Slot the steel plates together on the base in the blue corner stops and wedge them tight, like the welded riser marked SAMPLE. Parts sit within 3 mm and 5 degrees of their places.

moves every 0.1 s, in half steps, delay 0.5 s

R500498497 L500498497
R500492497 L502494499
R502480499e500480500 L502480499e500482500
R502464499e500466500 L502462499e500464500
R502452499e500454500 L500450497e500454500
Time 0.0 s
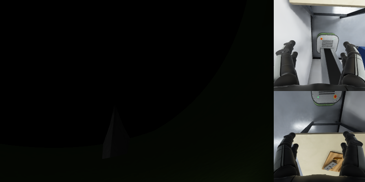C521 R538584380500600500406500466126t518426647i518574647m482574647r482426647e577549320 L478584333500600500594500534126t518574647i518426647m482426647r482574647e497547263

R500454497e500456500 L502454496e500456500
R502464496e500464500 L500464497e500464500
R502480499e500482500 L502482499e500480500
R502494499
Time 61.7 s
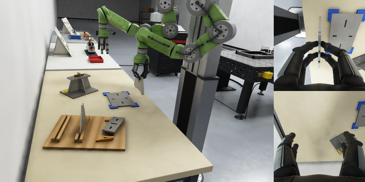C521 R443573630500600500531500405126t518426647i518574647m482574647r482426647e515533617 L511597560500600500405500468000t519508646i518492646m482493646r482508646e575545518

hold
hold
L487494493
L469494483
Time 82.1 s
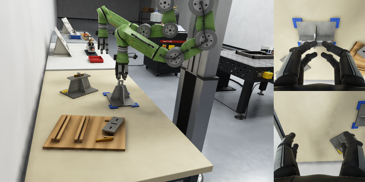C521 R442573630500600500531500405126t518426647i518574647m482574647r482426647e515533617 L483592542499600500529500404015t519516646i518485646m482485646r482515646e555552523

L502516389497524500500t500517500i500481500m500481500r500519500
L500520390497522500500t500518499i500481499m500482499r500518499
L499528392496522498500t500518500i500482499m500482499r500518499
L497534393496522501500i500487499m500487499r500514499
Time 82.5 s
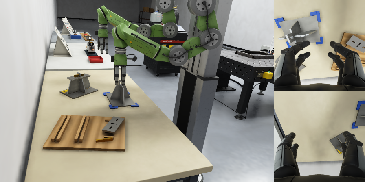C521 R442573629500600500531500405126t518426647i518574647m482574647r482426647e515533617 L482591519501600500514500401060t519538647i518463647m482463647r482537647e556550518

L498540397496522501500
L499542402496522501500t499502500
L500538416496520501500
L501532433497516502500
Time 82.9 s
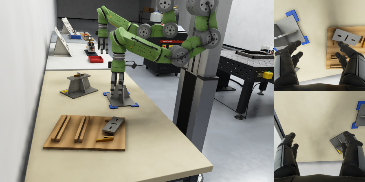C521 R442573630500600500531500405126t518426647i518574647m482574647r482426647e515533617 L482594497500600499498499400106t519561647i518439647m482439647r482560647e555549514

L501524456498510501500
L501514472497506500500
L502506486e496494495
L502502496498500501500
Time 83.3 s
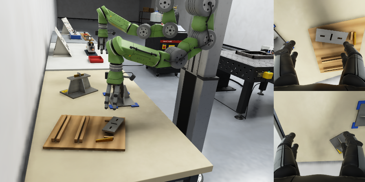C521 R442573629500600500531500405126t518426647i518574647m482574647r482426647e515533617 L481602475501600497482498402126t519574647i518426646m482426646r482574646e551551508

hold
hold
hold
hold
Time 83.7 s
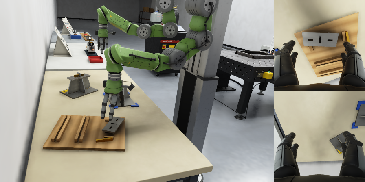C521 R442573629500600500531500405126t518426647i518574647m482574647r482426647e515533617 L481608465500600497474497404126t518575647i518426646m482426646r482575646e548551504

hold
L501500502
hold
L501498502
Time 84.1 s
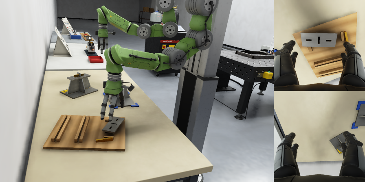C521 R442573629500600500531500405126t518426647i518574647m482574647r482426647e515533617 L481608464500600496474496404126t518575647i518426646m482426646r482575646e548550504

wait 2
Lt500501499i500498500m500498500r500501500
Lt500508495i500491496m500491496r500509496
Lt500518489i500481490m500481490r500518490
Lt500523484i500476485m500476485r500524485
Lt500518485i500480486m500480486r500520486
hold
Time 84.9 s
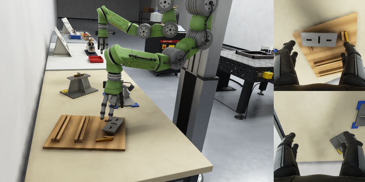C521 R442573629500600500531500405126t518426647i518574647m482574647r482426647e515533617 L481608464500600496474496404126t518575647i518426646m482426646r482575646e548551504

hold
hold
hold
L503510500t500494506i500506504m500506504r500494504
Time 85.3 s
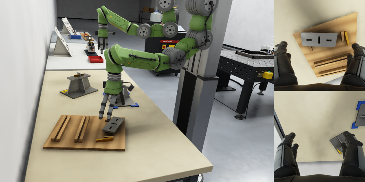C521 R442573629500600500531500405126t518426647i518574647m482574647r482426647e515533617 L481608464500600496474496404126t518595633i518405635m482405635r482595635e548551504

L503520500t500488510i500513508m500513508r500487508
L502526499t500488510m500512507r500488507
L502524499t500488509i500511507m500511507r500490506
L502524499t500495503i500509506m500509506r500492505
L502524499t500495503i500506504m500506504r500494504
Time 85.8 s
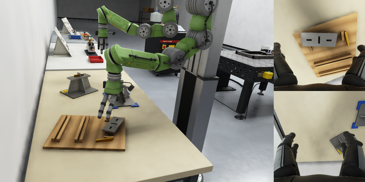C521 R442573629500600500531500405126t518426647i518574647m482574647r482426647e515533617 L481608464500600496474496404126t518600627i518398629m482398629r482602629e548551504

L502524499t501500500i500502501m500502501r500498501
L504526499t500495503i500508504m500508504r500492504
L503528500t500501500i500502501m500502501r500498501
L502532499t500498501i500506503m500506503r500494503
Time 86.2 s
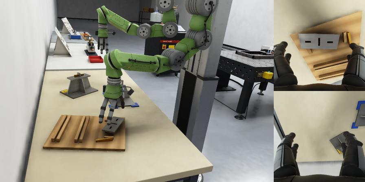C521 R442573629500600500531500405126t518426647i518574647m482574647r482426647e515533617 L481614464500600496474496404126t518585640i518412638m482412638r482588638e548552504

L502526499t500491504i500514506m500515506r500486506
L503520500500498500500t501500500i500498499m500498499r500502499
L502510499t500503499
Li500493497m500493497r500507497
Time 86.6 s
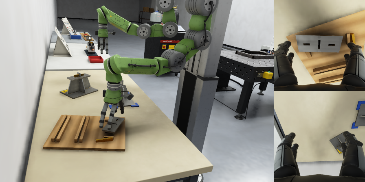C521 R442573629500600500531500405126t518426647i518574647m482574647r482426647e515533617 L481619464500600496474496404126t518582642i518419642m482419642r482582642e548553504

Li500496499m500496499r500503499
L501498502i500499500m500499500
Lt500493504i500504502m500504502r500497502
Lt500488505i500510505m500510505r500492505
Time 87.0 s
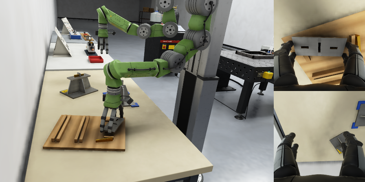C521 R442573630500600500531500405126t518426647i518574647m482574647r482426647e515533617 L481624464500600496474496403126t519579643i518422643m482422644r482578643e548555503

L503500500t500488504i500514505m500513505r500487505
Lt500497500i500504501m500504501r500496501
Lt500491503i500517505m500518505r500484504
Lt500479506i500534508m500535508r500467507
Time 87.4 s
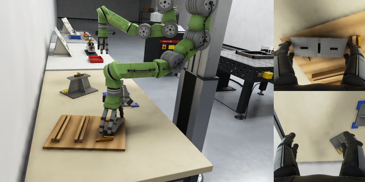C521 R442573629500600500531500405126t518426647i518574647m482574647r482426647e515533617 L481625464500600496474496403126t518583642i518417642m482417642r482583642e548555503

Lt500472506i500543507m500544507r500458507
L502496499t500472506i500542507
L502492499m500542507
L502484499
L501476502t500476506i500537507m500537507r500464507
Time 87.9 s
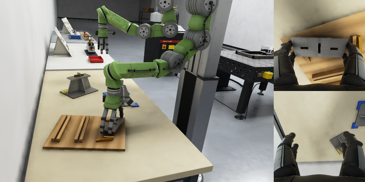C521 R442573629500600500531500405126t518426647i518574647m482574647r482426647e515533617 L481625464500600496474496403126t518576645i518424644m482423644r482576644e548555503

L500474500t500479505i500533507m500533507r500468507
L501476502t500480505i500530507m500530507r500471507
L503482500t500482505i500528507m500528507r500473507
Li500526507m500527507r500474507
Lt500483505i500525507m500526507r500475507
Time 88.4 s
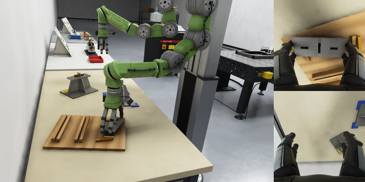C521 R442573629500600500531500405126t518426647i518574647m482574647r482426647e515533617 L481624464501600496474496403126t518575645i518425645m482424645r482575645e548555503

L500496500t500482505
L500494500t500481505i500527507m500527507r500473507
L501480502500498500500t500480505i500528507m500529507r500472507
L504460505500494500500
